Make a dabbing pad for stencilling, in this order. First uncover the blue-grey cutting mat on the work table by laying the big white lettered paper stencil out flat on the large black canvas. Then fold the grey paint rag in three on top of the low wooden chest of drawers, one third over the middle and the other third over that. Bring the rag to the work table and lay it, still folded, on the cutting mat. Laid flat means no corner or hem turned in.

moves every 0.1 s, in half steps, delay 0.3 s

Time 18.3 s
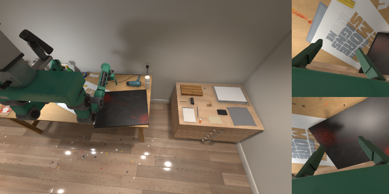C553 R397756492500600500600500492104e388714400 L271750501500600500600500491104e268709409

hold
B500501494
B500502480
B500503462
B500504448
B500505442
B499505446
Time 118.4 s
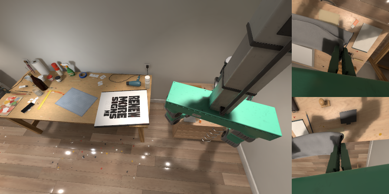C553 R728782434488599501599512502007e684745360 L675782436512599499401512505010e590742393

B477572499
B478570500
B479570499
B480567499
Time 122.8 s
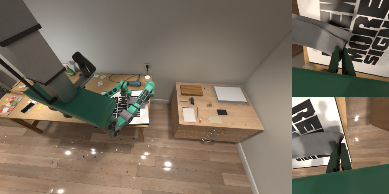C553 R495782453488599501599512501007e451745380 L442783455512599499401512505010e357742413

B478569501
B479566501
B479565500
B480563500
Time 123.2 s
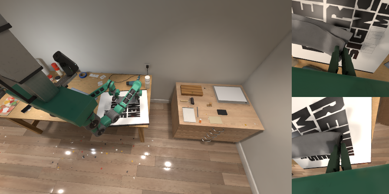C553 R463783456488599501599512502007e419745382 L410783458511599499401511505010e325742416

B482559500
B483557500
B484553500
B485549500
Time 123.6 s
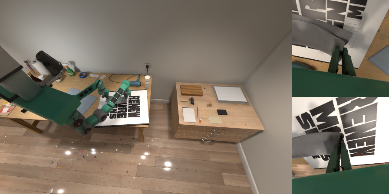C553 R435783458488599501599512502007e390745385 L381783460512599499401512505010e296742418

B486544500
B487539500
B489534501
B491530501
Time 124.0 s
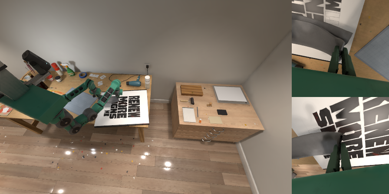C553 R412783460488599501599512502007e367745387 L358783463512599499401512505010e272742420

B492525500
B494520500
B496514500
B497509500
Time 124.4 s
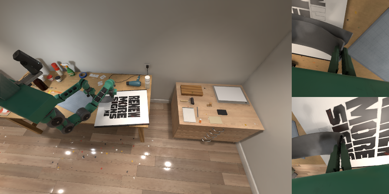C553 R397783462488599501599512502007e351745388 L343783464512599499401512505010e256742421

hold
hold
hold
hold
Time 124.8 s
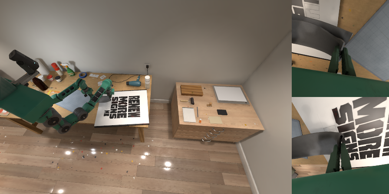C553 R391782462488599501599512502007e344745389 L338783464512599499401512505010e249742422

hold
hold
hold
hold
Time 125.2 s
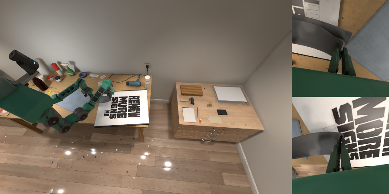C553 R392782462488599501599512502007e344745389 L338783464512599499401512505010e249742422

R455506502500506500500 L457506512500504500500
R408514505500510500500 L414514523500510500500
R375520504500512500500e443524464 L381520528500514500500e452522490
R375520504500512500500e447520464 L379520529500514500500e424522481
R387516506500514500500 L389516531500512500500
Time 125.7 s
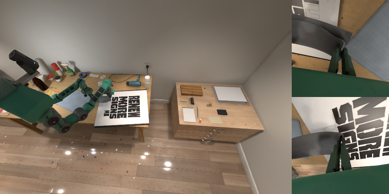C553 R390782462489599501599511500007e342746388 L337783465512599499401512506010e248742422

R387518506499514503500 L390518529500512500500
R382518504499514503500 L388518529501512502500
R382516506501514502500 L388518529501514502500
R382518506500514500500 L388518529499514503500
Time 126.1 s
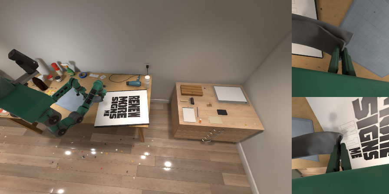C553 R366786463489599502599511492007e331751381 L313786471512599498402513515010e232747418

R384518505498514501500 L390518529498514501500
R385516507499512503500 L389518531500512500500
R385516507501512502500 L388518529500512500500
R384518505501514502500 L388518529501512502500
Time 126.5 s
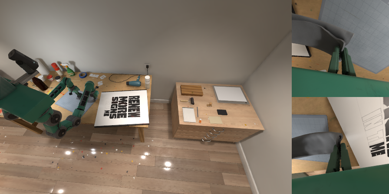C553 R342790464489599503598511482007e324757376 L291790477512599497404512524010e220750412

R384518505500514500500 L390518529501512502500
R387520506500514500500 L391520530501512502500
R389526505501512502500 L395526529500512500500
R412544504501510502500 L414546523500510500500
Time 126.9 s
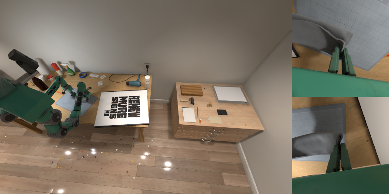C553 R319793466489599504596512474007e320762374 L268793483512599496406513533010e213750407

R440566502499508503500 L437568517500508500500
R473580499500504504500 L467578510499504498500
R495578498503502507500 L485578506498500496500
R509566496507502510500 L493564503497500493500
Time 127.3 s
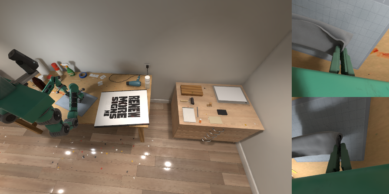C553 R297799467489599505593512466007e316765374 L248799489512599495409513540006e210750403

R512552497506502513500 L492552501495500489500
R508530499504500509500 L495528502
hold
L498500505502500499500
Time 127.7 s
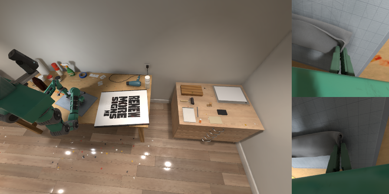C553 R294814466486599507592516464007e317769370 L243814490514599493410516541006e210754403

hold
hold
R508500499499500498508 L495496502501500502509
R509496496499500498523 L495492502501500502524
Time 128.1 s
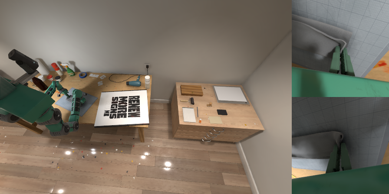C553 R294818466481598508591521465007e317770368 L243818490518598491411520541007e210756404

R509494496 L493490503
R510494498 L493490503
R510496498 L495492504
R506492499500500500521 L497492503500500500526
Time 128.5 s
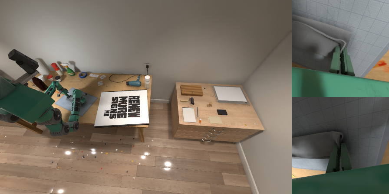C553 R294817466481598509591521465007e317770368 L243818490519598491411521541007e210755404

R515478494 L487478506
R524458490499500498513 L476458510501500502520
R531434486498500496500 L469434514502498505500
R532420488497500493509 L464422512503498507506
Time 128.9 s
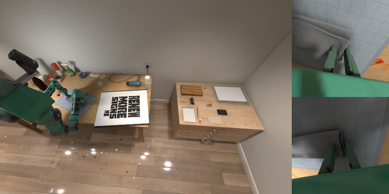C553 R296816466482598508591520464033e317770368 L242816491518598492411520541027e210755404

R538422492496498491500 L443434505501494508500
R546436495496496491500 L418456497502490510500
R551458497494494492500 L399484490501486508500
R554472498495494493503 L393502486501484508500
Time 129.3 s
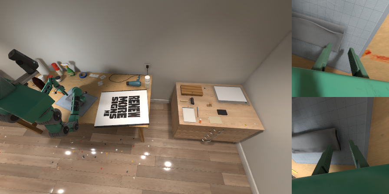C553 R301804463484598508592518464051e318768368 L236804493516599493410517541051e210752405

R555480500497494493500 L391512485501484506500
R553480501499494492500 L393512486501484506500
R553482501497494493500 L391514485501484508500
R553482501498496495503 L389514485501484508503
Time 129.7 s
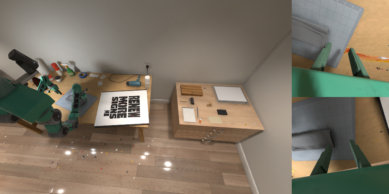C553 R311794463489599505594512467054e319764371 L217799492511599496406512533051e209750401

R553480501498494495500e504494505 L389512485501482508503e502496499
R555480500497494493500 L390510487501482508500
R554480503497494493500 L391512485501484508500
R554480503497494493503 L391512485501484508500
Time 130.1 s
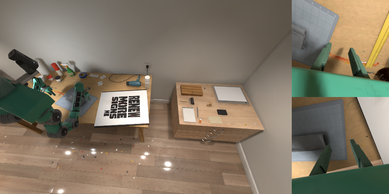C553 R321791463493600503595508471057e320761373 L196802489507600498403508522051e210750398

R553480501498494495500 L391514485501484506500
R550482500498496495500 L396510487501484506500
R533490501 L433506492501490506500
L471502498
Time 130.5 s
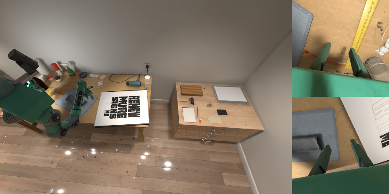C553 R332787463497600501597503474060e321758375 L174804486503600499401503511054e210750400

R502500499 L497502499
hold
L501500502500500500500
R500500500500498500500
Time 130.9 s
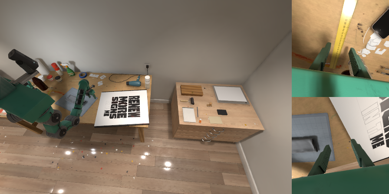C553 R339784463499600500597501476060e323756377 L159805484500600500400500503054e208751403

Re498472486
hold
hold
L503524501
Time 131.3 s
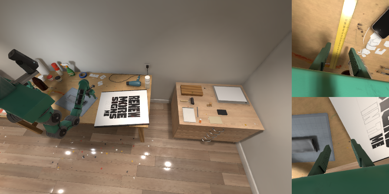C553 R339784463500600500597500477060e323756377 L159806484500600500400500503054e208751404

L505546502
L507558501
L506552504
L503542501
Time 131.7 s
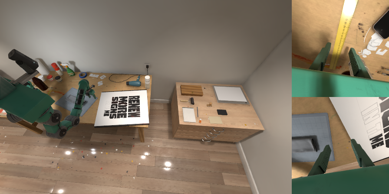C553 R339784463500600500597500477060e323756377 L160808485500600500400500504054e208751403

L501530502500500500490
L500518500
L500510500502500499481
hold
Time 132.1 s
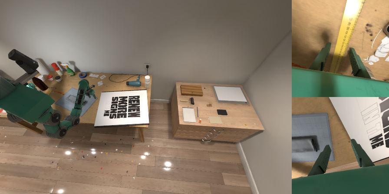C553 R339784463500600500597500477060e323756377 L161818485500600500400500503054e208754403

L502506499500500500474
hold
L500502500
hold
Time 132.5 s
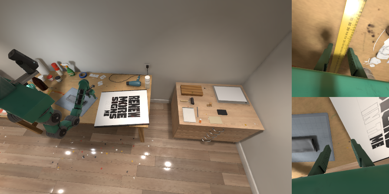C553 R339784463500600500597500477060e323756377 L161820485500600500400500503039e208755403

hold
L500502500
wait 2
L511494519500510500500
L521486539500520500500
L534484562500530500500
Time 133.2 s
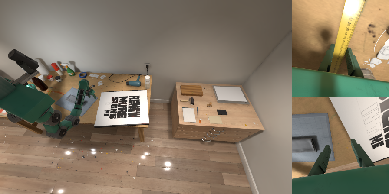C553 R339784463500600500597500477060e323756377 L161820485500600500400500503033e208755403

L540492572500536500500
L545498577500538500500
L545500577502538499500
L545498577502540499500
